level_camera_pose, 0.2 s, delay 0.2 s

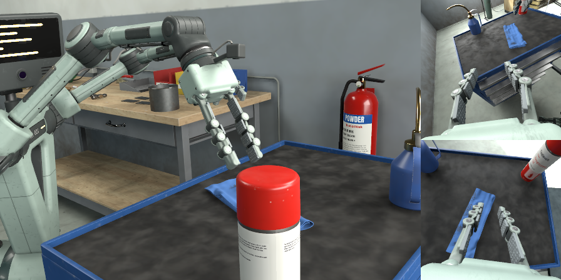R 38 214 670, 35 81 -48, -80 0 -59, 36. L 33 191 1077, 41 50 -76, -88 0 -48, 65. Camera 331, -2 27 96, 100 6 0
R509554418535581452420500441036 L508548519541550424412500452065

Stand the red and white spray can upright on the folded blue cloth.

R504551404543574448422501437076
